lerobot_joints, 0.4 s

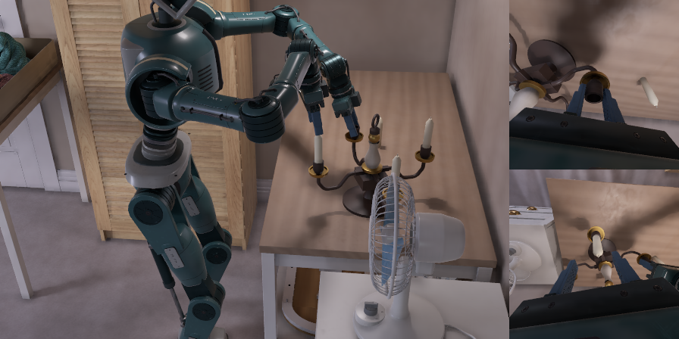R joints 96 38 -85 115 -91 92 -115, 422 -107 1110, 17 3 -99, -21 98 0, 64. L joints 83 31 -95 94 67 -70 55, 542 98 979, 34 -8 -94, 22 97 0, 30. Torso joints 477. Base. Camera 398 -1610 1940, -8 84 -54, 100 7 -3
{"right_j1.pos": 96.5, "right_j2.pos": 37.5, "right_j3.pos": -85.3, "right_j4.pos": 114.9, "right_j5.pos": -90.6, "right_j6.pos": 91.7, "right_j7.pos": -114.7, "right_grip.pos": 58, "left_j1.pos": 83.3, "left_j2.pos": 31.0, "left_j3.pos": -95.1, "left_j4.pos": 94.3, "left_j5.pos": 66.9, "left_j6.pos": -69.9, "left_j7.pos": 55.1, "left_grip.pos": 28, "t1.pos": 477.3, "forward.pos": 0.0, "left.pos": 0.0, "turn_left.pos": 0.0}

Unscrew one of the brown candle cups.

{"right_j1.pos": 96.5, "right_j2.pos": 37.5, "right_j3.pos": -85.3, "right_j4.pos": 115.0, "right_j5.pos": -90.6, "right_j6.pos": 91.7, "right_j7.pos": -114.6, "right_grip.pos": 58, "left_j1.pos": 83.5, "left_j2.pos": 31.2, "left_j3.pos": -94.8, "left_j4.pos": 94.6, "left_j5.pos": 67.2, "left_j6.pos": -70.1, "left_j7.pos": 55.1, "left_grip.pos": 24, "t1.pos": 477.4, "forward.pos": 0.1, "left.pos": 0.1, "turn_left.pos": 0.0}
